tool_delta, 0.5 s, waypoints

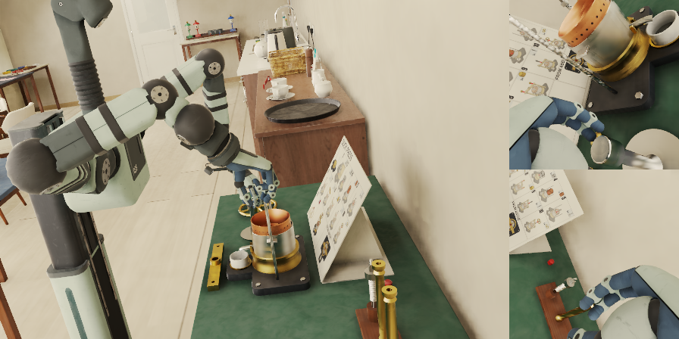R -54 378 867, 0 100 0, 91 0 42, 19, tips 13 23 104, 20 55 105, 5 55 105, -8 34 55. L -114 646 1455, 0 100 -1, -69 0 72, 42, tips 12 -12 105, 20 -66 105, 6 -67 105, -9 -34 55. Base. Camera 759, -5 34 94, 99 15 0

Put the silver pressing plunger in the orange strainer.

R500500500500500500501t500500500i500500500r500500500 L500500522500499500501t500500500i500501500m500501500r500500500 B500500500
